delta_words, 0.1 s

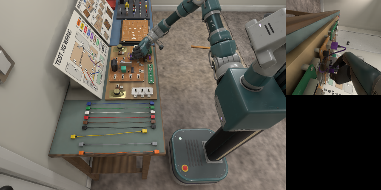R -57 725 791, -86 50 -8, 3 -12 -99, 2, tips 11 35 124, 16 58 126, 7 45 63, -10 43 56, -22 42 51. Base. Camera 1550, 1 82 57, 100 -1 0

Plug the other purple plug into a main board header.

R down 4 tipaway 0 close 2t507529488i506471486m500500500r500500500l500500500 B500500500
